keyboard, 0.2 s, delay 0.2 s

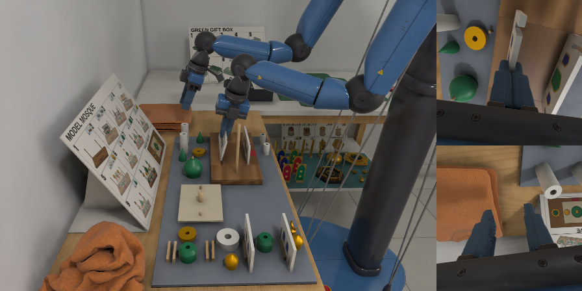R -110 446 1056, -33 94 -7, 21 0 -98, 40. L 30 474 889, -21 97 7, 98 21 5, 5. Base. Camera 574, 1 51 86, 100 -2 0

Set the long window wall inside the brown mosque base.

L> f2 s1 x5
